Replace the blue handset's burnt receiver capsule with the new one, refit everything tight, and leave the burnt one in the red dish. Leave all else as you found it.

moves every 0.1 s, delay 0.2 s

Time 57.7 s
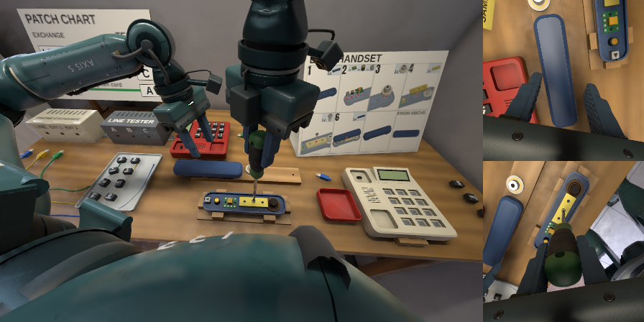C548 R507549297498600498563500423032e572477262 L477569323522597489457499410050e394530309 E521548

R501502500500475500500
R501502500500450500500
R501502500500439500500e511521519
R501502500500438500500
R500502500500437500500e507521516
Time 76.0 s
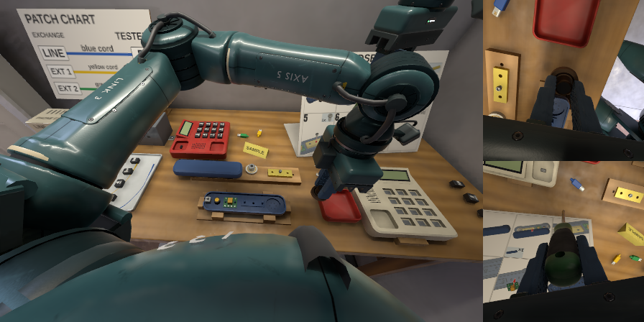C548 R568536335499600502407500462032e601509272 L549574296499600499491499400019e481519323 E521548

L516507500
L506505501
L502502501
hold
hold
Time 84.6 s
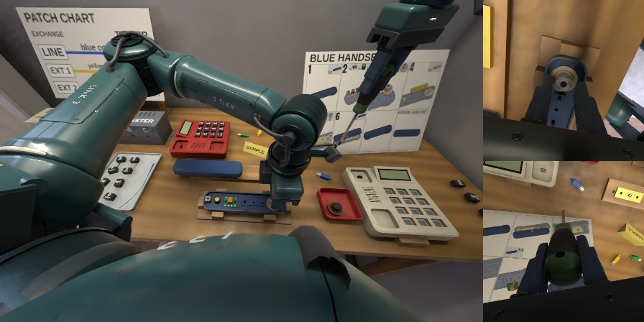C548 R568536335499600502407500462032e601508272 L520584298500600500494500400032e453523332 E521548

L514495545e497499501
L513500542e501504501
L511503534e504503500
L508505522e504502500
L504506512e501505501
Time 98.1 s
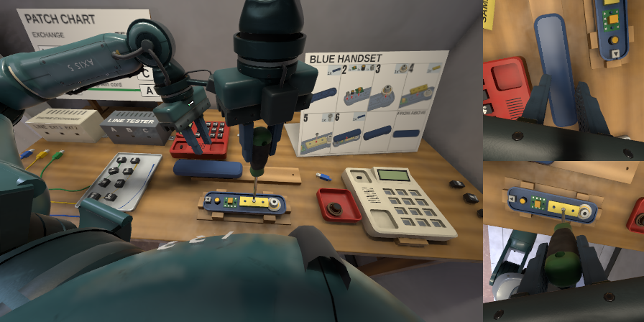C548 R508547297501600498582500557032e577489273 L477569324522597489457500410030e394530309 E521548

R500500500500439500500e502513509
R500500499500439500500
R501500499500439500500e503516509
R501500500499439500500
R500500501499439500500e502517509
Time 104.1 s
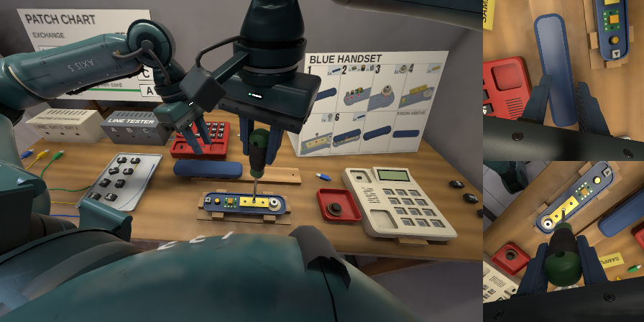C548 R508547297501600502405501530032e580506282 L477569324522597489457500410030e394530309 E521548

R500500500499438500500e502503501
R500500500500440500500
R500500500500446501500
R499500500499456501500e499512504
R500504500499473500500
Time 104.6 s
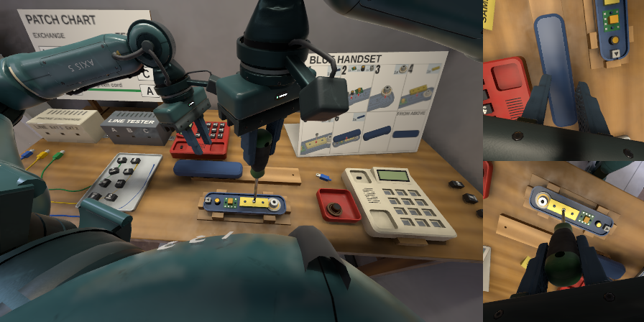C548 R508547297499600502423501436032e580510284 L477569324522597489457500410030e394530309 E521548

R500507500
R500505500
R500502500
hold
hold
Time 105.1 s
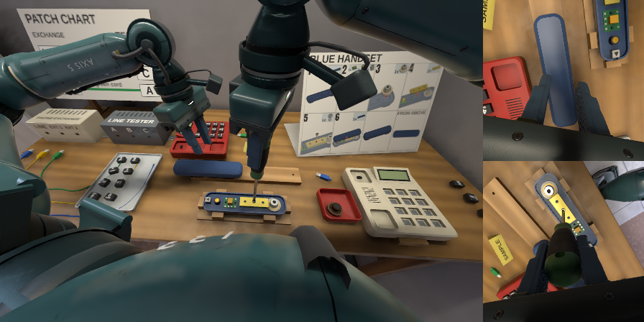C548 R508548297498600501456500410032e580514285 L477569324522597489457500410030e394530309 E521548

R500502500500525500500
R500502500500550499500e501486495
R500502499500561499500
R500502499500562500500e501482493
R501502499500563500500
R500502499500563500500e499481492
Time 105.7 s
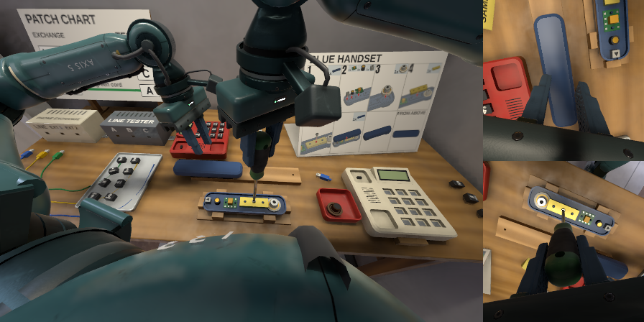C548 R508549297499600502410501457032e581509284 L477569324522597489456500410030e394530309 E521548

R500502499500563499500
R500502499500562500500e495481491
R500502500500562500500
R500502500500562500500e495480489
R500502500500563500500
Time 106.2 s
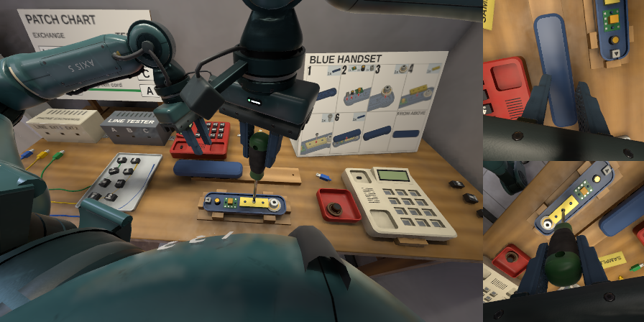C548 R508549297502600502422500562032e580500279 L477569324522597489456500410030e394530309 E521548

R500502499500563500500e494480488
R500502500500562500500
R499502500500562500500e492480487
R499502500500563500500
R499502500500562500500e490479484
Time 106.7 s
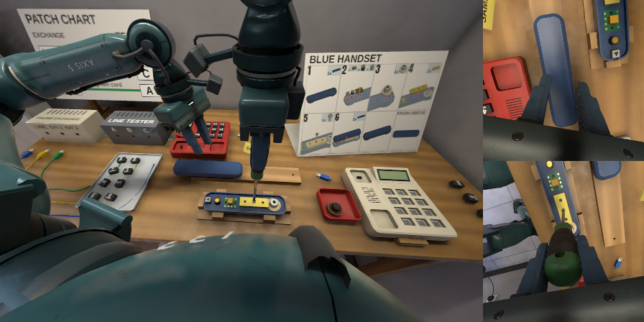C548 R508549297502600499533501594032e576487272 L477569324522597489457500410030e394530309 E521548

R499502500501562500500
R499502500501563500500e488480482
R500502500501562500500
R500502501501561500500
R500502501500555500500e498496496
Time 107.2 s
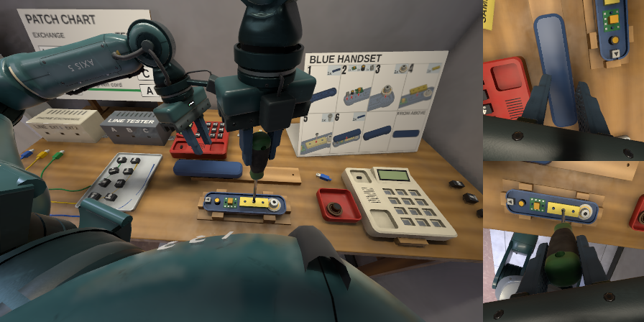C548 R507549297500600497599500511032e571477263 L477569324522597489456500410030e394530309 E521548

R500501501500545499500
R500498501500527500500e500498498
R500494500501507500500
R500494499501477500500
R500497500500453500500
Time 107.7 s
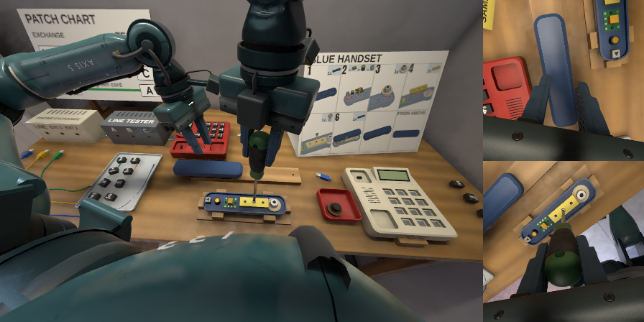C548 R507548297499600498587500451032e571475261 L477569324522597489456500410030e394530309 E521548

R500500500499441500500e510520519
R500500500499439500500
R500500499500439500500e507519516
R500500500500439500500
R500500500499439500500e505519515
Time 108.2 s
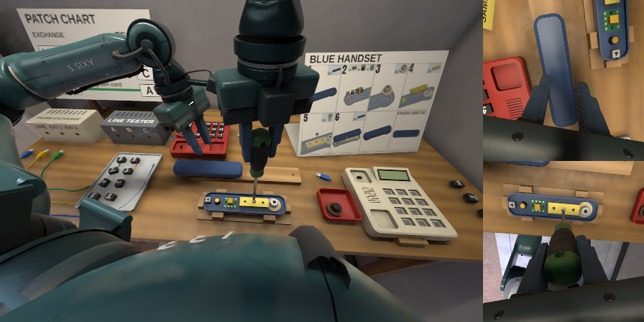C548 R507547297501600498589500546032e576485270 L477569324522597489457500410030e394530309 E521548

R500500500499439500500
R501500500500438500500e504516511
R501501500500438500500e503513508
R500500500500439500500
R499500500499439500500e502517510
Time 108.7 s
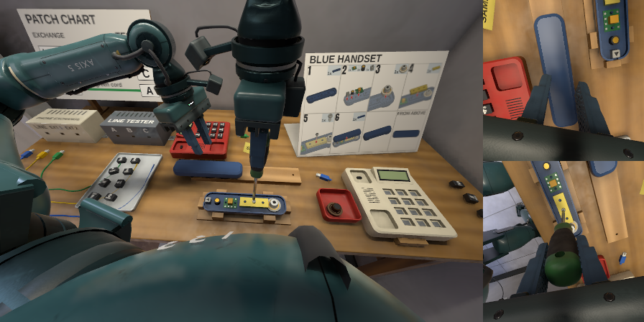C548 R508547297503600500497500600032e579494276 L477569324522597489456500410030e394530309 E521548

R500500500499439500500
R500500500500439500500e504517508
R500500500500439500500
R500500500500438500500e502518508
R500501500499438500500
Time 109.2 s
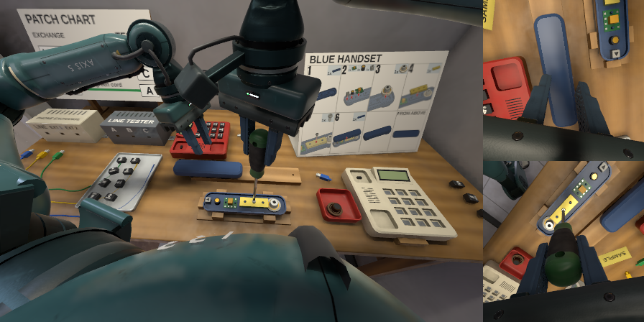C548 R508547297502600502409501541032e580504281 L477569324522597489457500410030e394530309 E521548

R500500500499439500500e502507502
R500500500500439500500e502503500
R499499500500440501500
R500500500499446500500e499514506
R500501501499455500500
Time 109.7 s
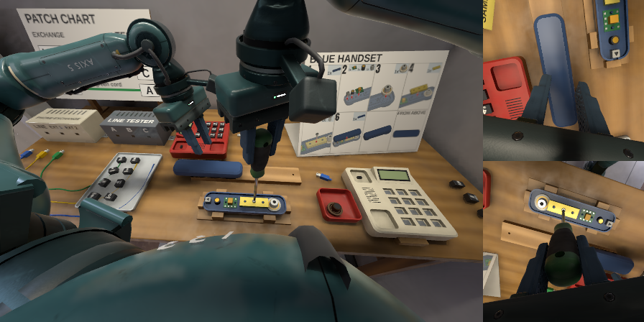C548 R508547297499600502423500436032e580510284 L477569324522597489457500410030e394530309 E521548

R499504500500473500500
R499507500
R500505500
R500502500500500500500
hold
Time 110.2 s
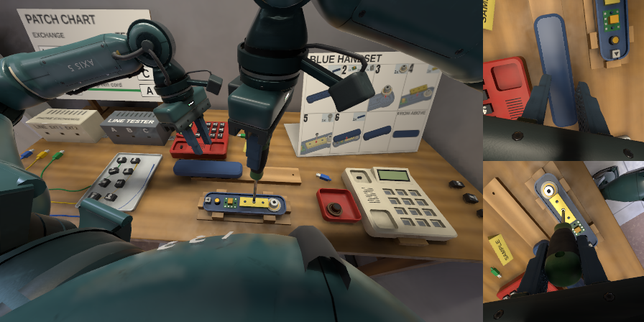C548 R508549297498600501456500410032e580514286 L477569324522597489456500410030e394530309 E521548

R500502500
R500502500500504500500
R501502500500525500500e502493497
R501502500500548500500
R501502500500560500500e502483493
R500502499500562499500
